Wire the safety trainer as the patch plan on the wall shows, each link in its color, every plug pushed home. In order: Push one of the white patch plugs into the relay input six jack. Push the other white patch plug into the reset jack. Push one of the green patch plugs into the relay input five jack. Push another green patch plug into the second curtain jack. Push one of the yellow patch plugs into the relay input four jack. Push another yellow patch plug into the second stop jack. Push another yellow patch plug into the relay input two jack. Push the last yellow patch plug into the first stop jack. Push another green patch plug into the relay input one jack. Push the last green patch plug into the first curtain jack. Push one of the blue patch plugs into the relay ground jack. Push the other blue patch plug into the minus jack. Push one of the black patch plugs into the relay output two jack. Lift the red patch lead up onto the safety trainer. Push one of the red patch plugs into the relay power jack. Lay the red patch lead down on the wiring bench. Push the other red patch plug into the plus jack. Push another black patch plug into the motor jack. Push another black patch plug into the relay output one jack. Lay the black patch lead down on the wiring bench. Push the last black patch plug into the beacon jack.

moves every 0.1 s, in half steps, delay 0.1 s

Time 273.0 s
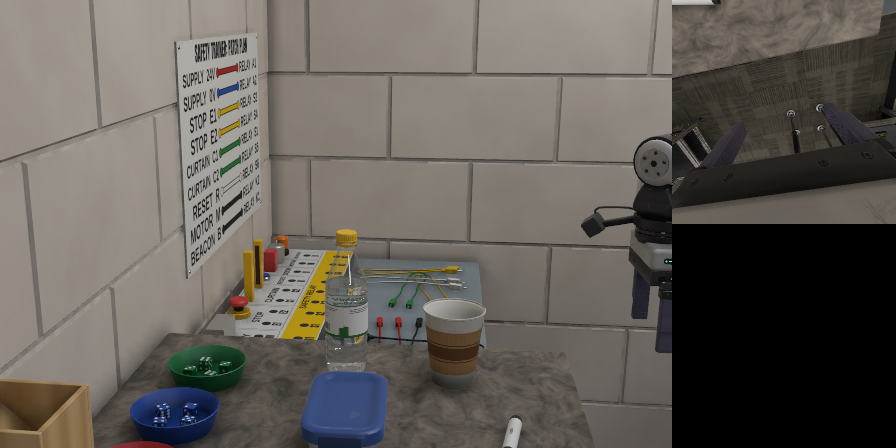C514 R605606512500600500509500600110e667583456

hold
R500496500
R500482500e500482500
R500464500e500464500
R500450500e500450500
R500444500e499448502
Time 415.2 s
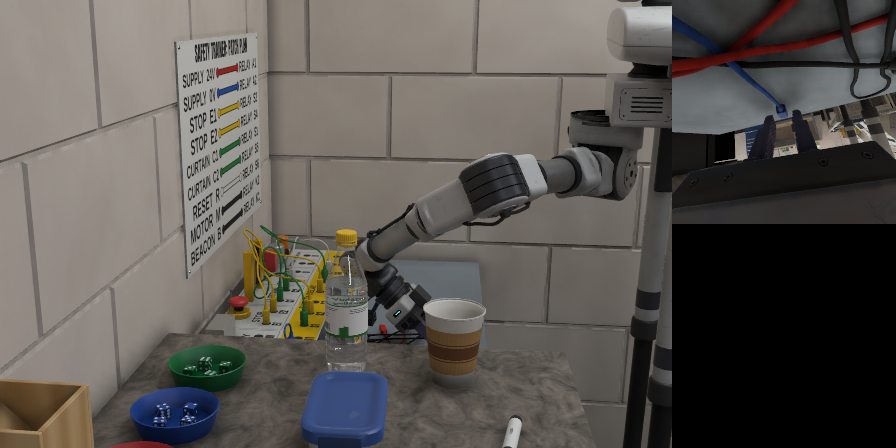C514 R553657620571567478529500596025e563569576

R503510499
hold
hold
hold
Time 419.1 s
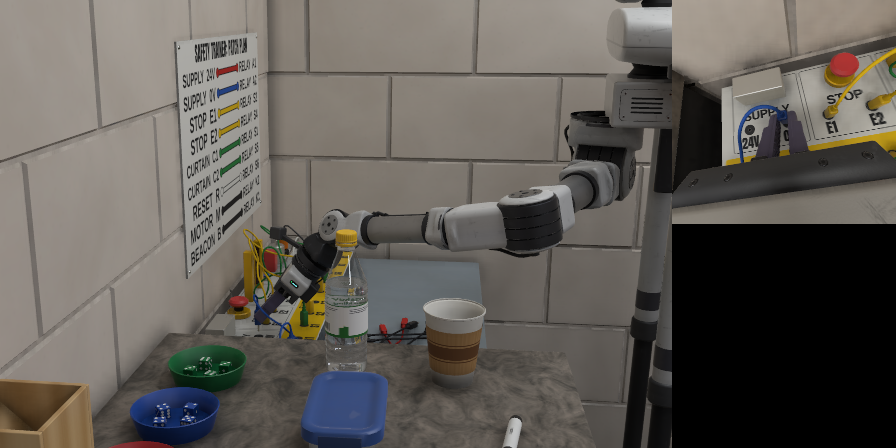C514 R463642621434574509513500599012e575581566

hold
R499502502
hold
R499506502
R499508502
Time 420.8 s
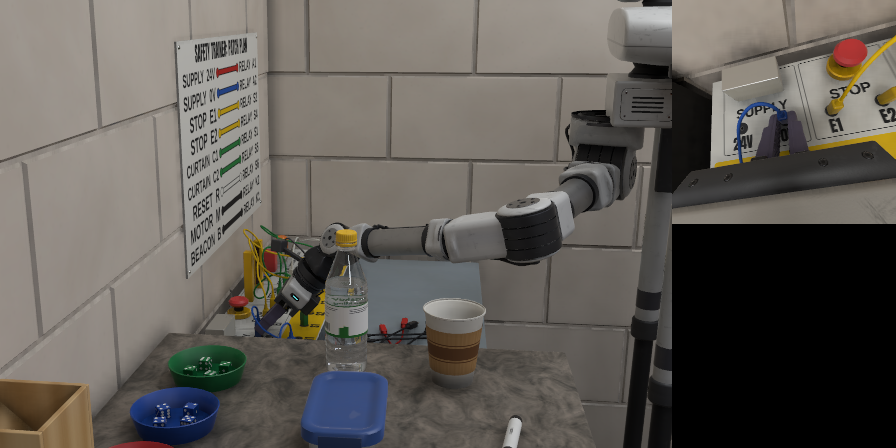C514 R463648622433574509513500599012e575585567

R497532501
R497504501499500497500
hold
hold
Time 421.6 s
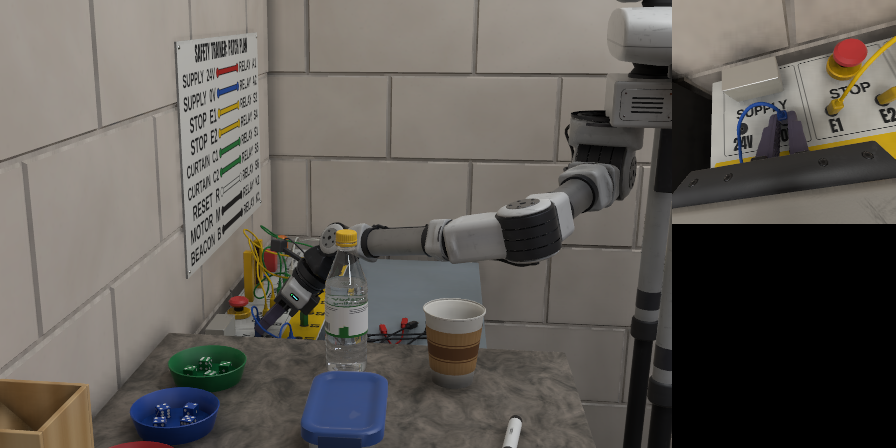C514 R463648622433574509513500599012e575585566

hold
hold
hold
R500500500
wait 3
R500500500500500500515
R500500500500500500513
hold
hold
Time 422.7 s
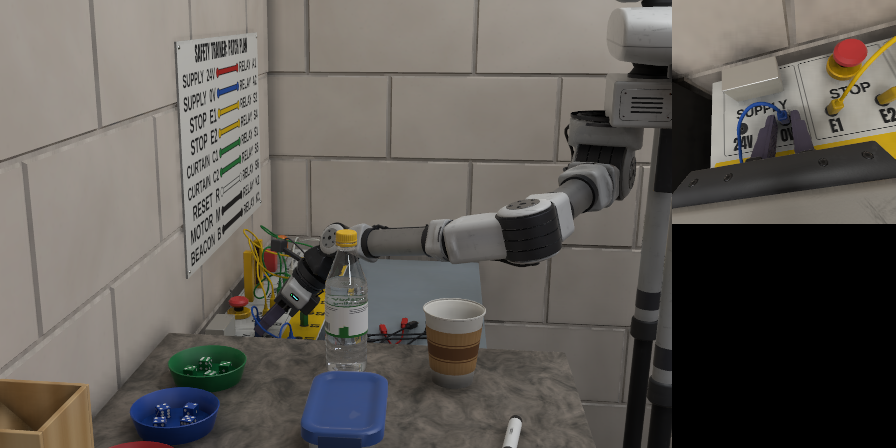C514 R463648622433574509513500599026e575585566

hold
R507494499
R515484497499500497500
R533464498498496495500
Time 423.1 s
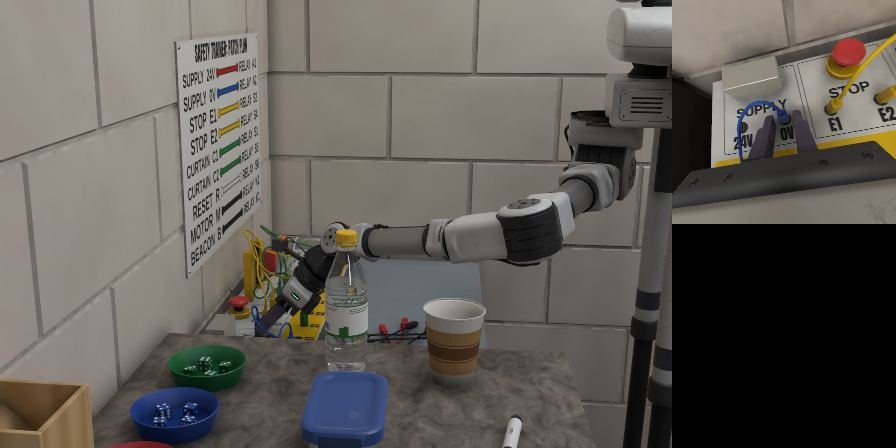C514 R464647622433574509513500599025e576585566

R547446501500492488500
R568432510500482475500e506426494
R583424518499472456500
R593430526500462443500
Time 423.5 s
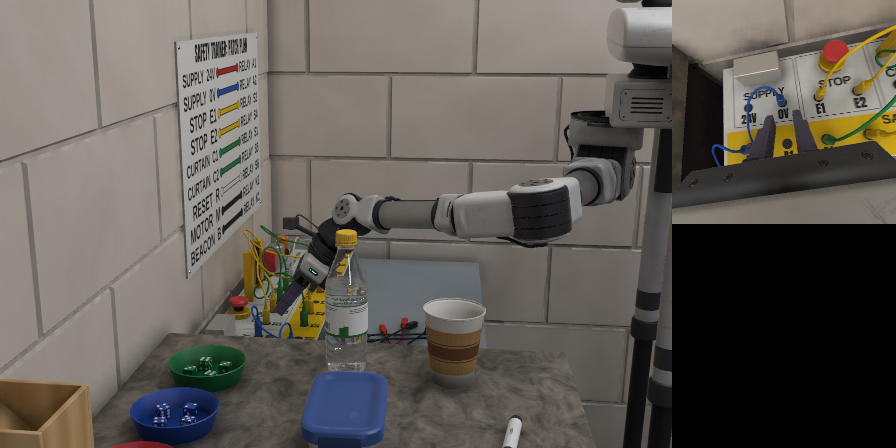C514 R475636622442582503504499600025e578576564

R596444532506458435500
R599464532512456433500e464456533
R601480533516454433500e469478527
R599492532520454434500e481500514
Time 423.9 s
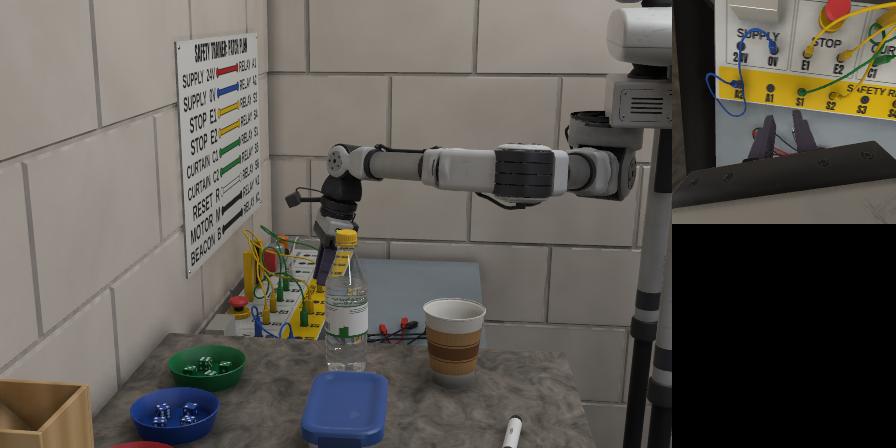C514 R494626628482598497475499597025e572562569

R599502532527454435500e492524502
R599510532532456438500e506540489
R599516532534456441500
R603532533540456444500
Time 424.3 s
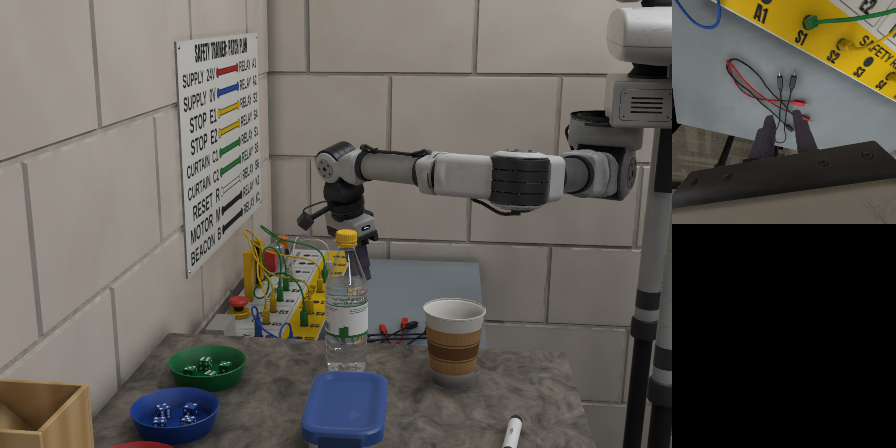C514 R514626634523596516446499584025e571565570

R604548532544454449500
R596566532543458455500e578606458
R586576531541464463500e581606469
R569574529533472473500e569594483
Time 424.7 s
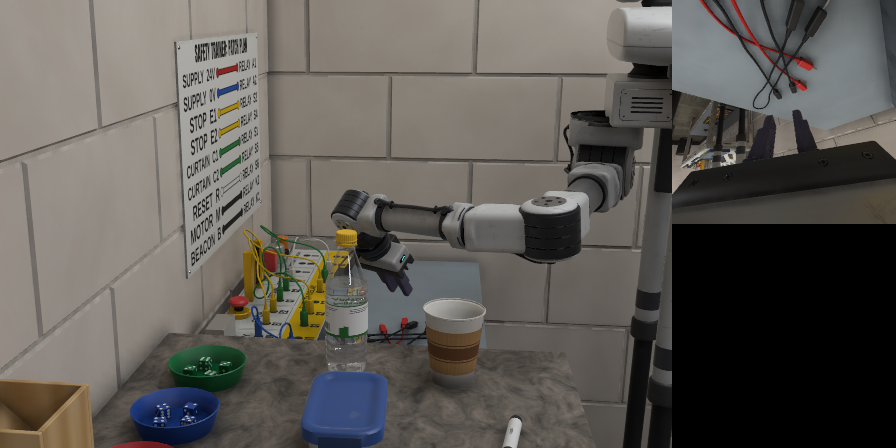C514 R534637641542575551423500564025e582583562

R551564523524480481500e558574491
R532548517514490492500
R517536511506496497500
R505522507
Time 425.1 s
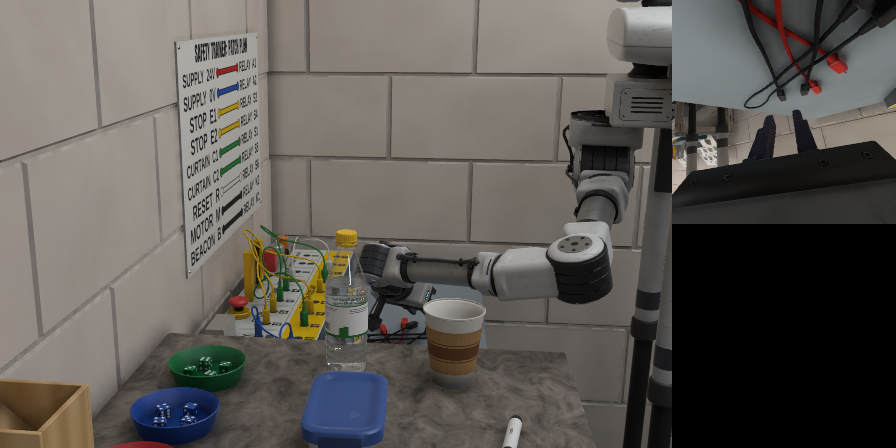C514 R543648645543562566416499555025e594598559

hold
R500502500
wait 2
R506508510
R514516521500498500500
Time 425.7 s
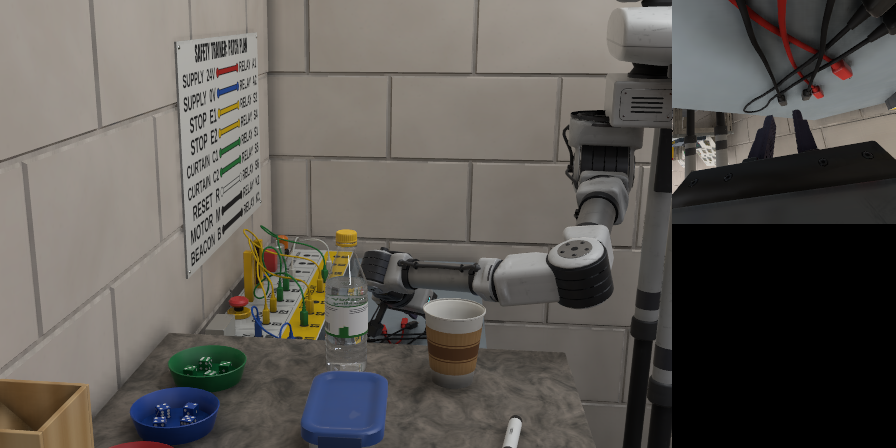C514 R544650646543561566416500554025e595600560

R519522528
R516524525
R514524521500498500500
R508522514
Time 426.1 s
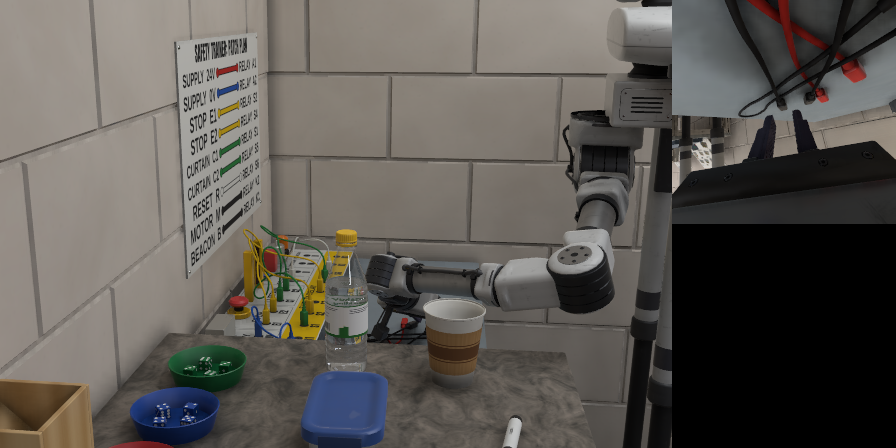C514 R547654650542561567416500554025e595603560

R505514507
R503510504
R501504503
hold
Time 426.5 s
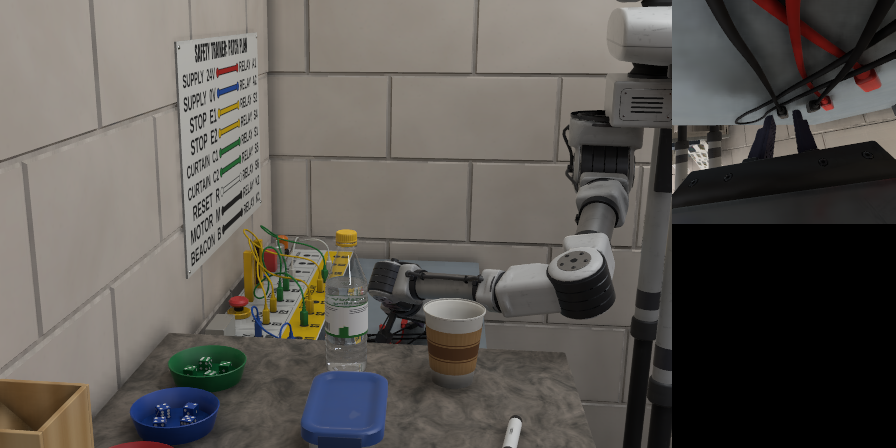C514 R548658652542561567415500553025e596605561

hold
hold
R500500500500500500475
hold
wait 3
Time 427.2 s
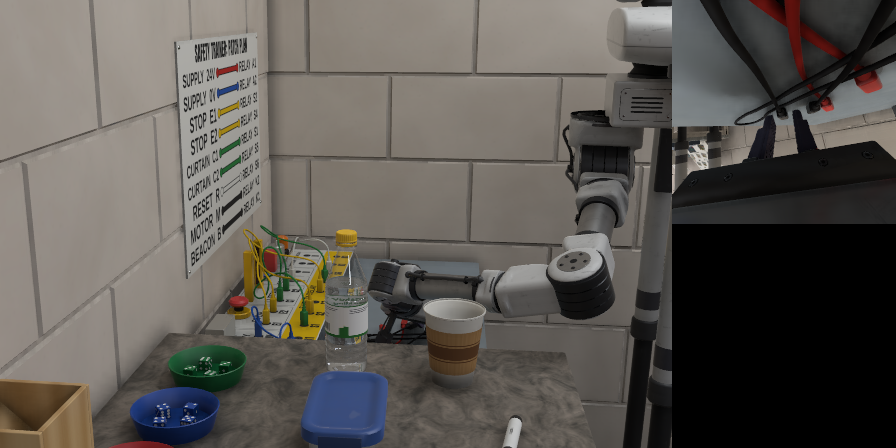C514 R548658652542561567415500553025e596605561

hold
hold
hold
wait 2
R500484500
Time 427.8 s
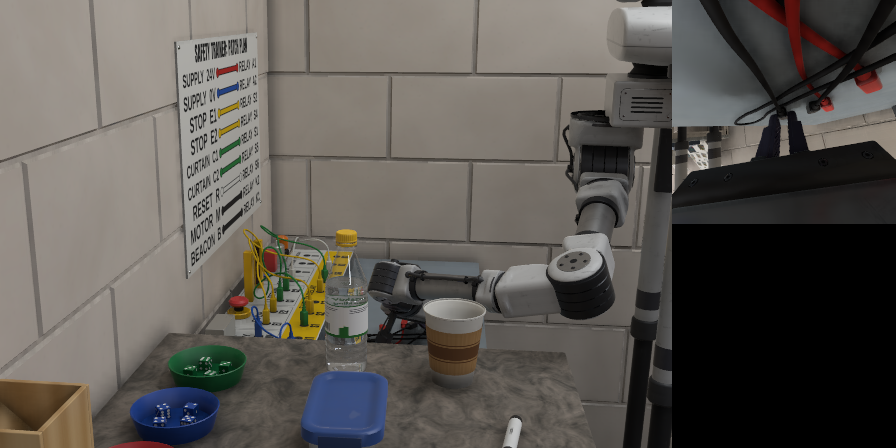C514 R548658652542561567415500553012e596605561

R498466504498500499500
R492446514494504503500e474462497
R485434531488508509500e452448504
R472432560478514515500e413430521
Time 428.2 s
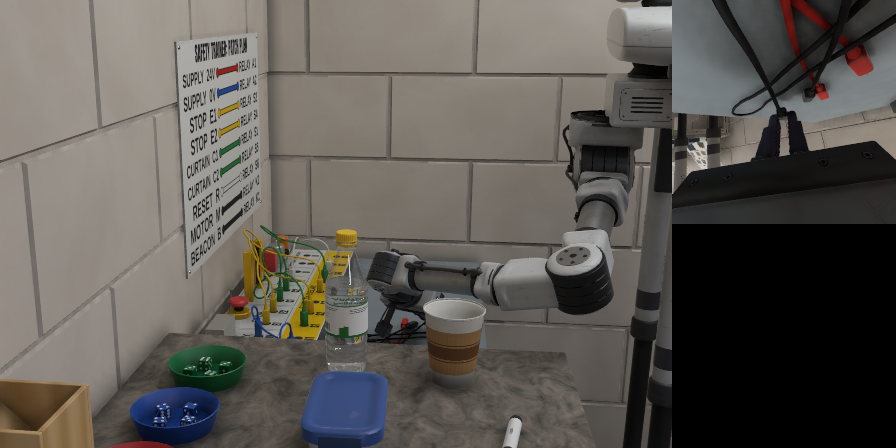C514 R547652653542563566416500554012e594602560

R460436585470520522500e378416547
R454446605464524528500e354402579
R453454611462524532500
R452464617462524536500
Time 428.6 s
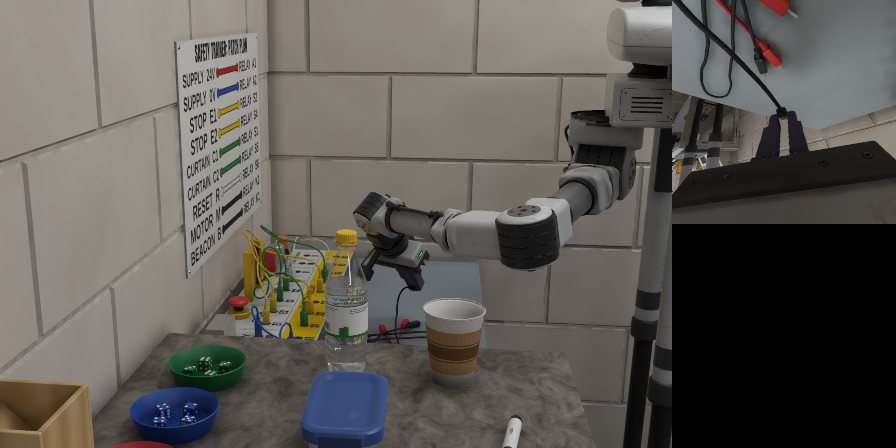C514 R540639669539580546423500564012e571585569

R449470618463526539500
R445476621465528543500
R445478621466528545500e422418672
R445480621467528548500e443422674
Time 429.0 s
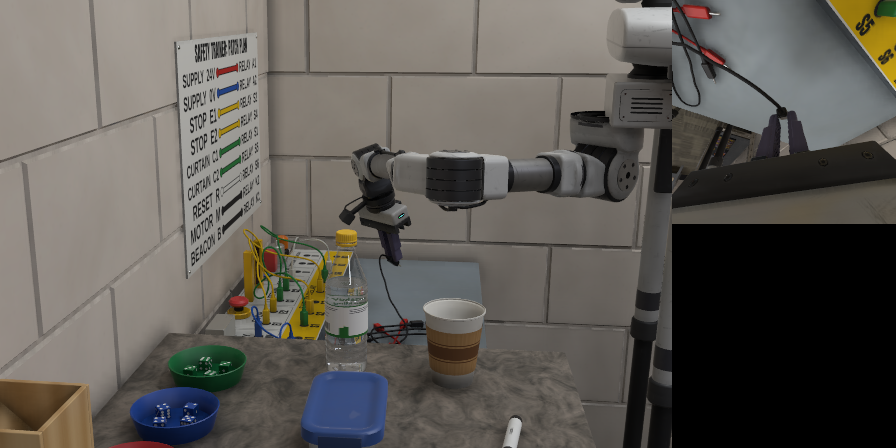C514 R530633693521596517436500577012e547567598

R446480623469528549500e464434679
R445482625472530551500e482452675
R442486626474530552500e497466672
R438494626477528554500e509482662
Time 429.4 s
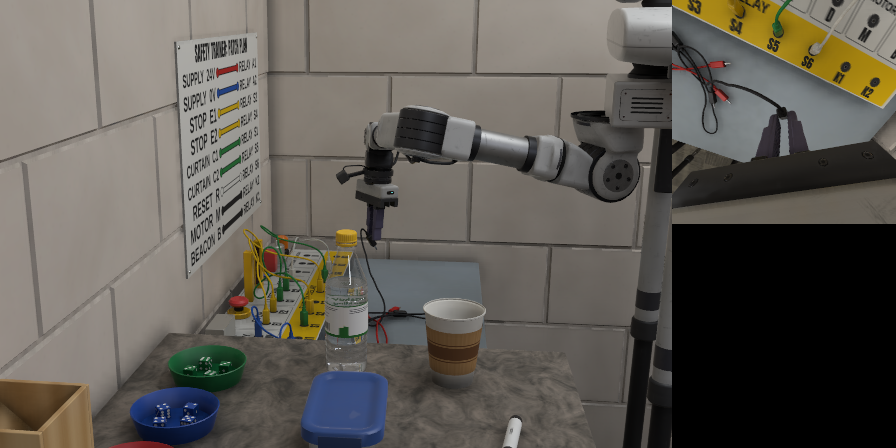C514 R520629718490599494453500588012e539554633

R435504622480528553500e518498654
R439522615484526550500e524518639
R444538602487522545500e526536619
R459558571492516532500e518548583
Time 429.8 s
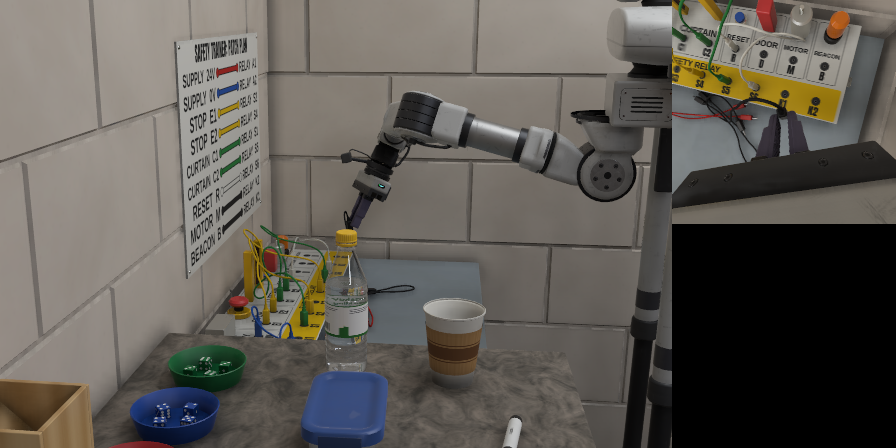C514 R508629743454588486471500596012e542553665

R472568539495510518500e511548551
R484562512e504536523
R493546501
R496524495
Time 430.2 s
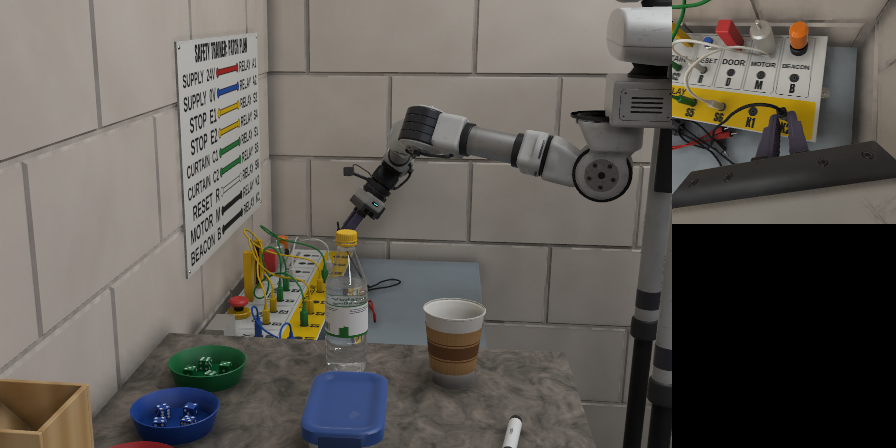C514 R502640754440579487478500598012e545562678

hold
hold
hold
hold
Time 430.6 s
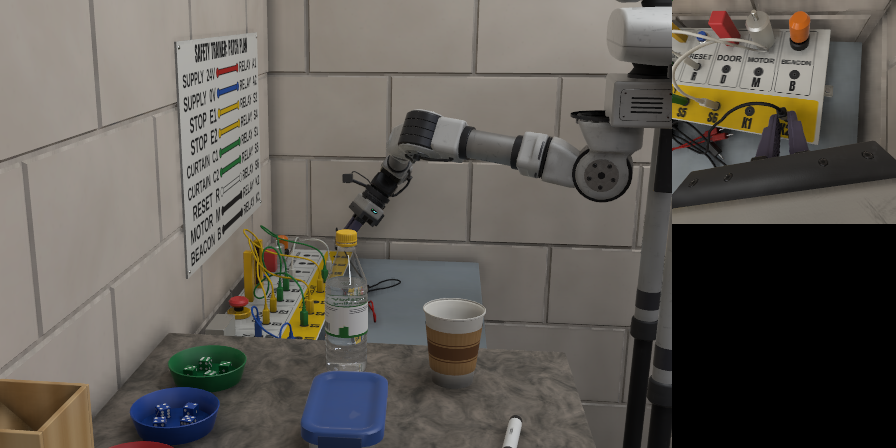C514 R502643754440579487478500598012e545563678

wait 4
R498502504
R497504505
R499508506
R501510503
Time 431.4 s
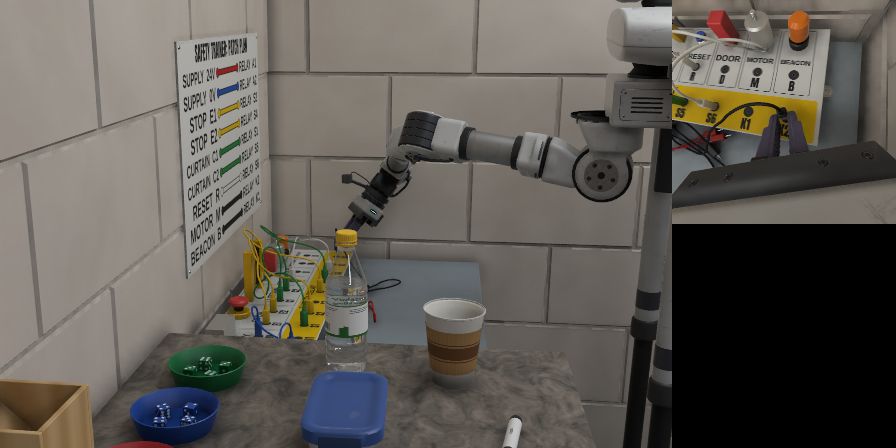C514 R501644754440579487478500598012e545564678

R502512501
R500512500
R500514500
R500516500
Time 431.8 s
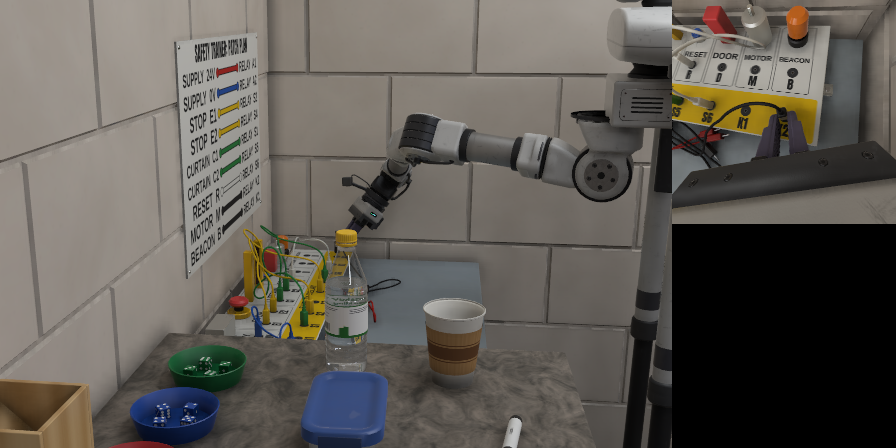C514 R501645755440579486478500598012e545565679

R500518500
R500518500
R500522500
R500526500
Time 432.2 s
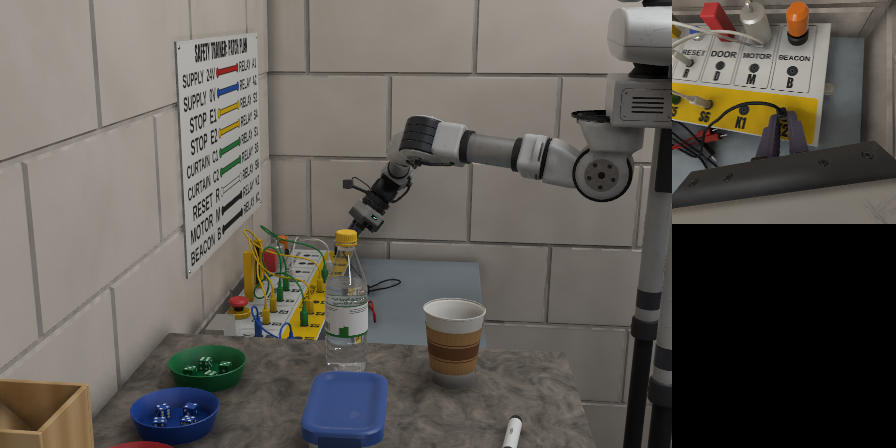C514 R501647755439578486478500598012e545567680

R499524502
R499528502
R499532502
R497504501500500500500
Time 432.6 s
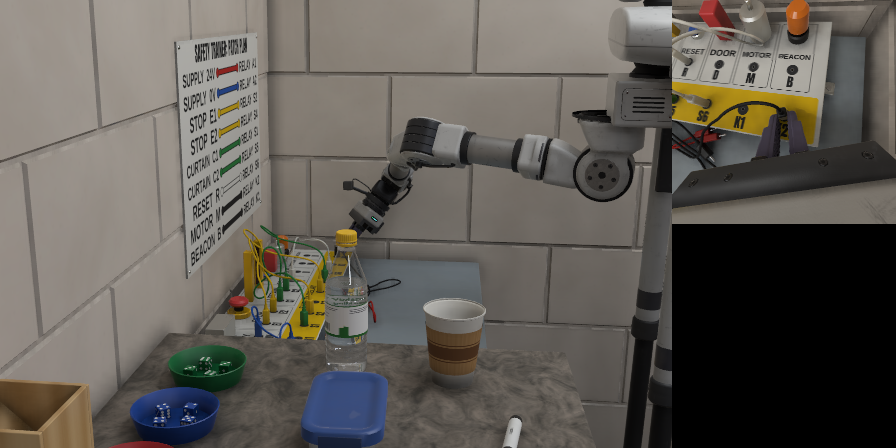C514 R501648755439578486478500597012e545568680

R499504502499502497500
hold
hold
hold
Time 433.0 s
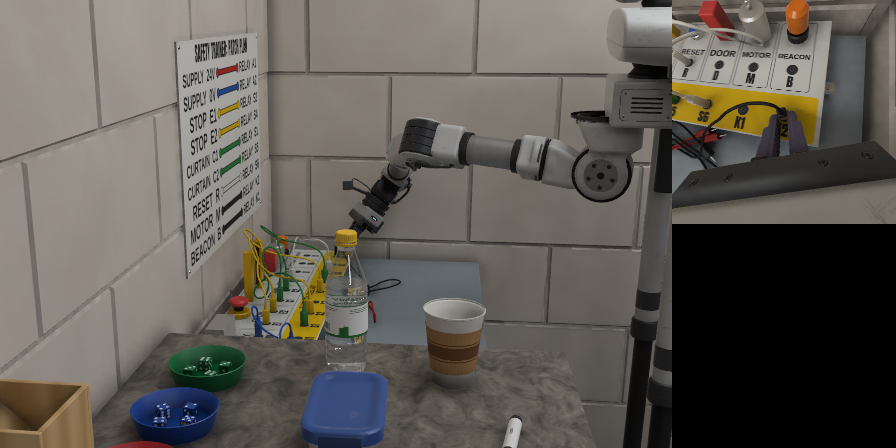C514 R501648755439578486478501598012e545568680

hold
R500502500500500500500
hold
hold
hold
R500500500
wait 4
R500500500500500500520
hold
hold
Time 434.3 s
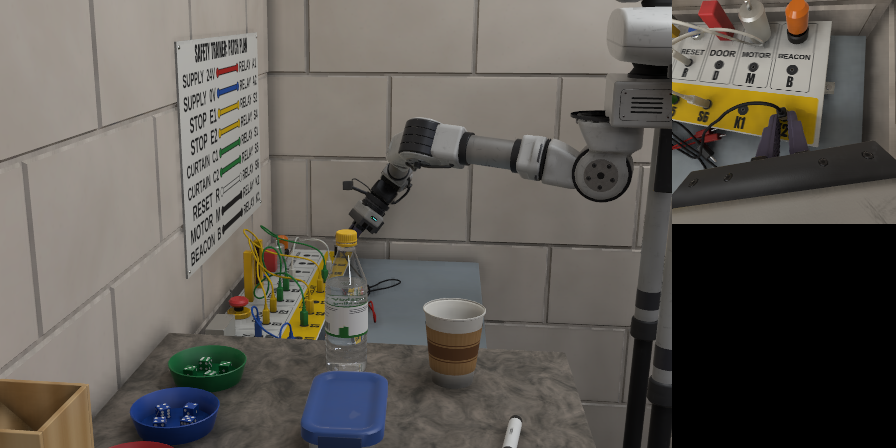C514 R501648755439578486478501598012e545568680

hold
hold
hold
R504494500
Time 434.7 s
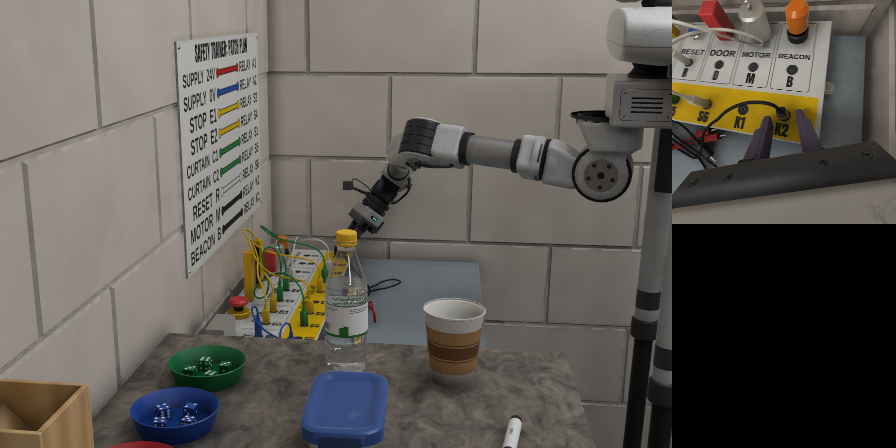C514 R501648755439578486478501598032e545568680

R514484503501500498500
R523466499502504496500
R530446487503512495500
R529428464502524492500e481432426
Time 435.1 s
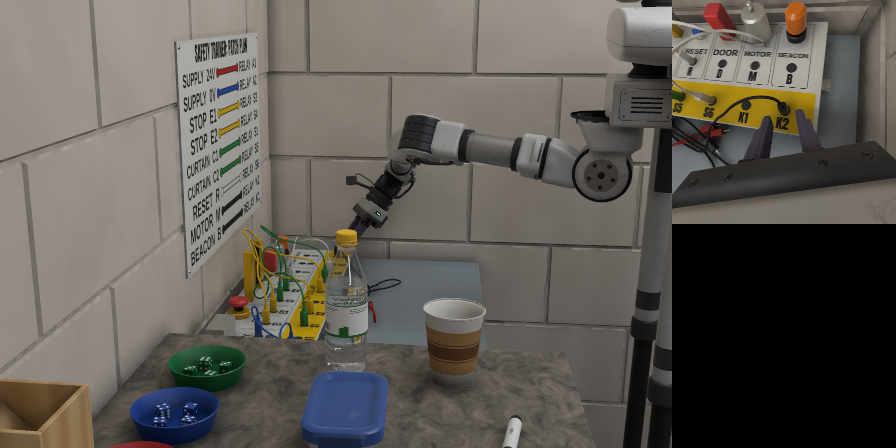C514 R505643755440579488480500598032e545566678

R525418434501538485500e478418383
R520418410498550478500e482420346
R519426394497558476500e484458318
R517440386495566472500e496484313
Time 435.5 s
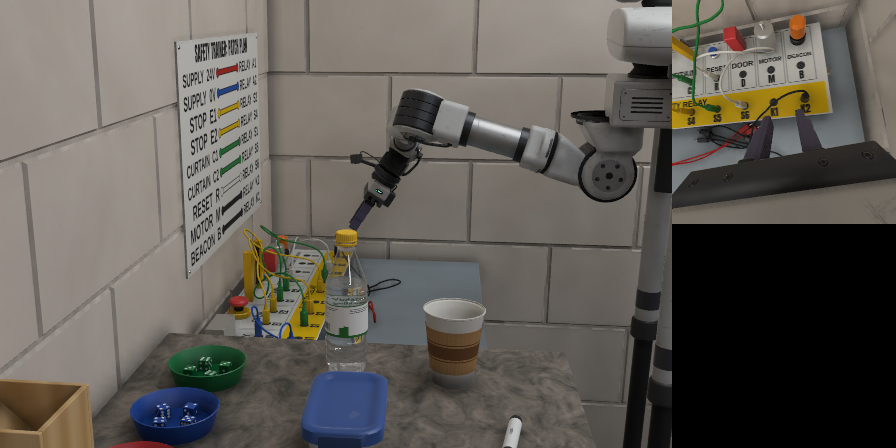C514 R510627741448585504508501600032e541551657

R517454377491570470500
R516466372488574473500
R518476368485576473500
R516488367480576473500e536512381
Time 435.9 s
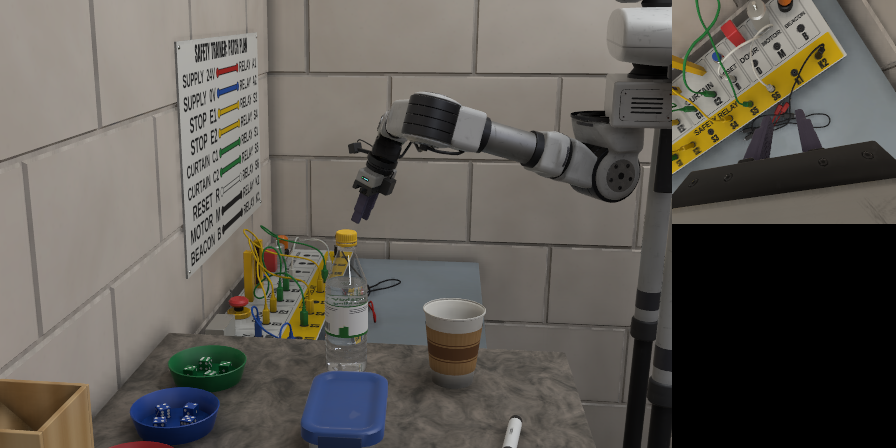C514 R513618716471594518554501584032e542549621

R515498369477576476500e535514403
R515512369474576481500e533518420
R517530365475576484500e532522429
R517550373474570488500e531522439
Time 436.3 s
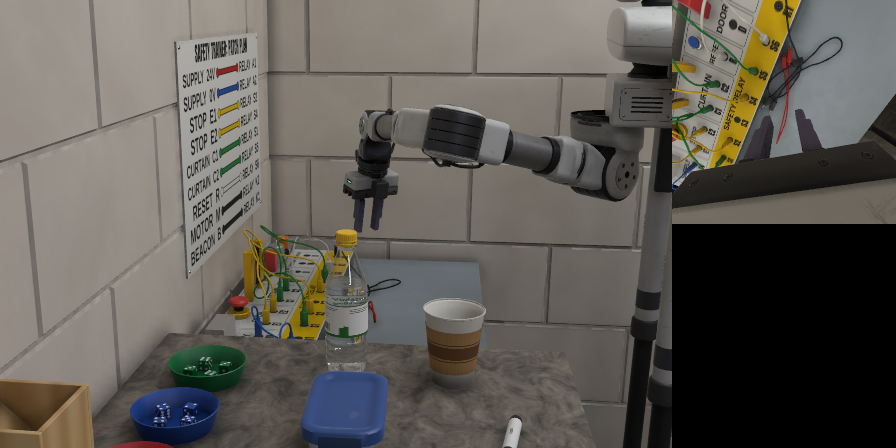C514 R516619690493599512589501545032e549552599

R514570387475560491500e524524452
R511580413481544494500e516528467
R507580442488528498500e508532477
R506568469494516499500e501528489
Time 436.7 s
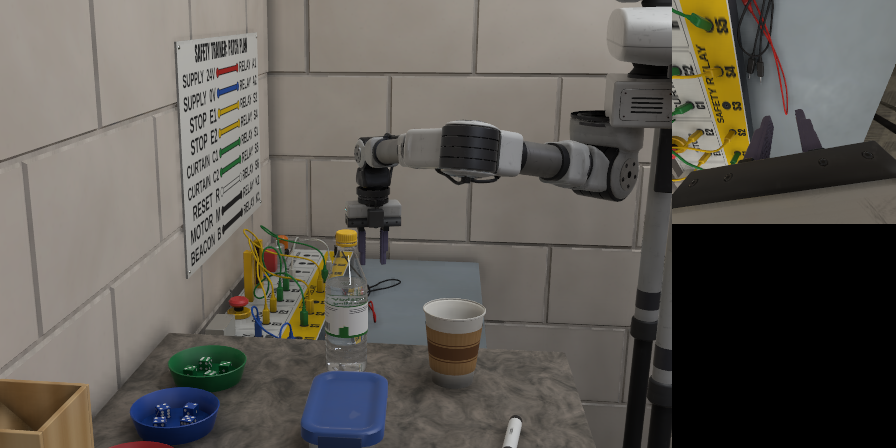C514 R519632669500600498600500509032e554556589

R502548488
R500528496
R500512500
hold
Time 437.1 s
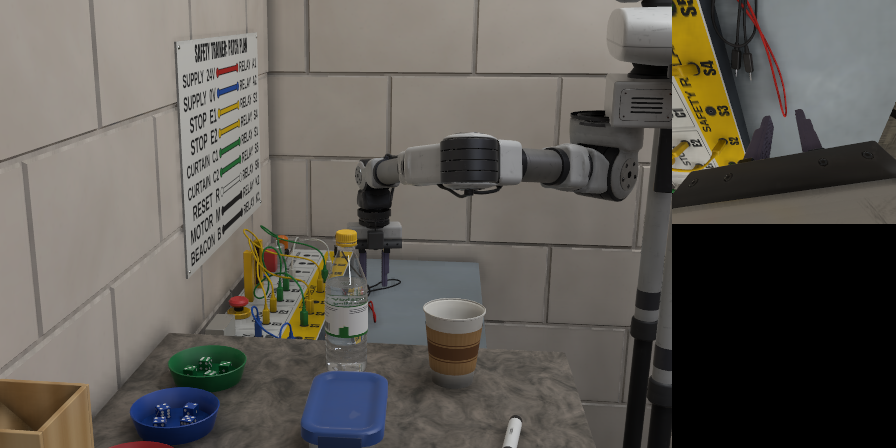C514 R519641666501600497600500504032e554561587

hold
hold
R498518499
R496536500
R497550501
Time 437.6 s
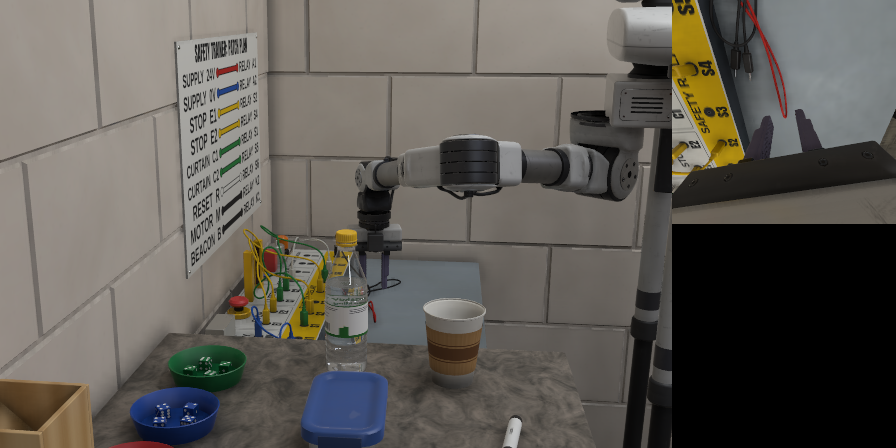C514 R519643666500600496600500504032e554562587

R499550502
R500544500e493516508
R498534499e495512504
R499520497
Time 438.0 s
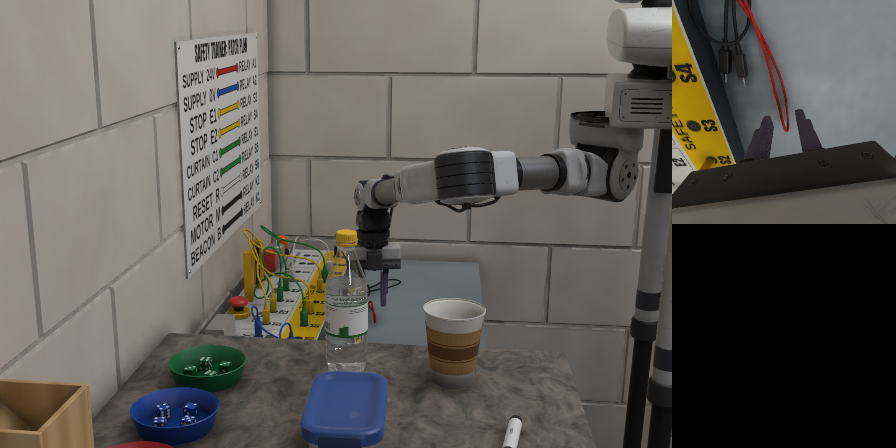C514 R519653666501600496600500504032e553567589

R499510497
R498506499
hold
hold
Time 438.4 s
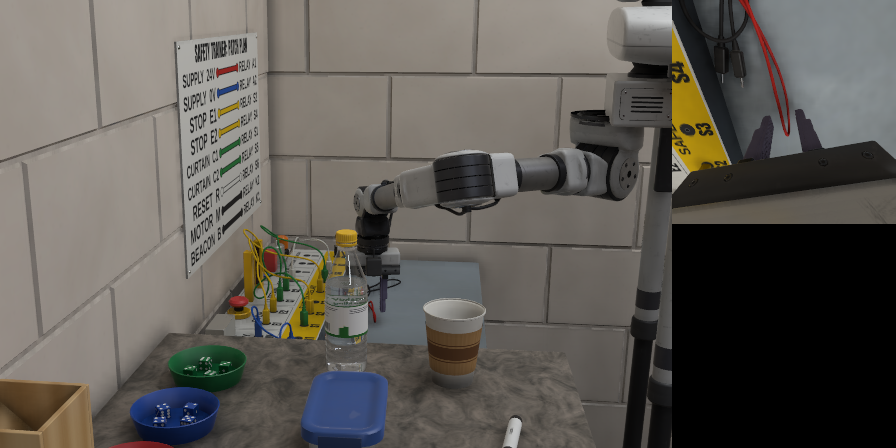C514 R518655666500600497600500504032e552569589

hold
R502500501499500502468
hold
R500500500500500500500
hold
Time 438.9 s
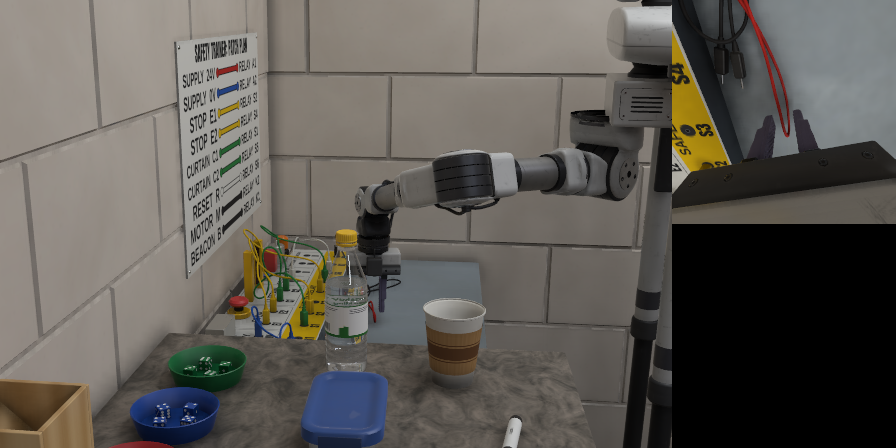C514 R519655666500600496600500504019e552569589

hold
hold
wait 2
R501490503
R502478505
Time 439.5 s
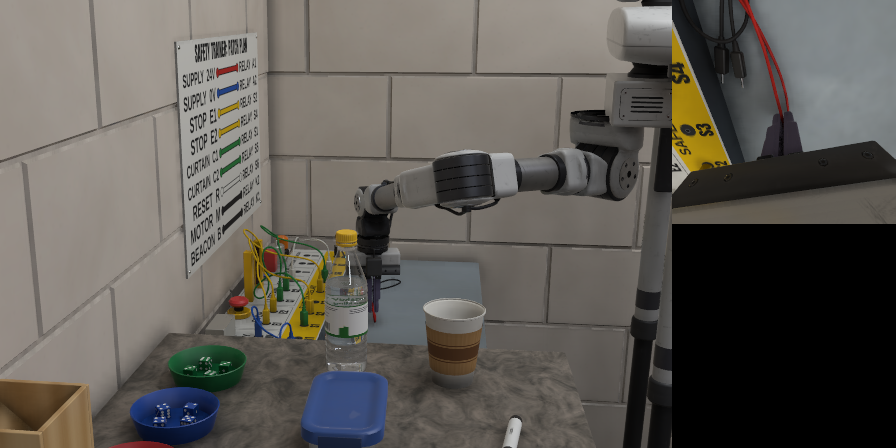C514 R519655666500600496600500504003e552569589

R501462510
R499450513
R499436518e498462512
R500426525
